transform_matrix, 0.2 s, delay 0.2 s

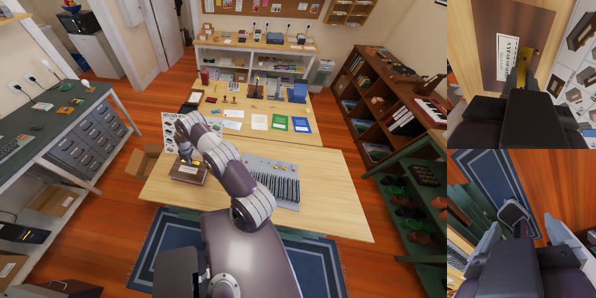R 253 -418 307, 1 -1 -100, -56 -83 0, 94. L -173 606 115, 0 0 -100, 39 92 0, 21. Base. Head 80 53. Camera -49 73 921, 10 59 -80, 99 -17 0
right matrix: 0.829 -0.558 0.010 0.253 -0.558 -0.830 -0.007 -0.418 0.012 0.001 -1.000 0.307; gripper: 0.094
left matrix: -0.920 0.393 0.005 -0.173 0.393 0.920 -0.003 0.606 -0.006 -0.001 -1.000 0.115; gripper: 0.021
base: 0.000 0.000 0.000
head: 1.397 0.932

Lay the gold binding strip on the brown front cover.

right matrix: 0.829 -0.559 0.008 0.254 -0.558 -0.829 -0.009 -0.417 0.012 0.002 -1.000 0.307
left matrix: -0.919 0.393 0.004 -0.167 0.393 0.919 0.002 0.632 -0.003 0.003 -1.000 0.103; gripper: 0.000
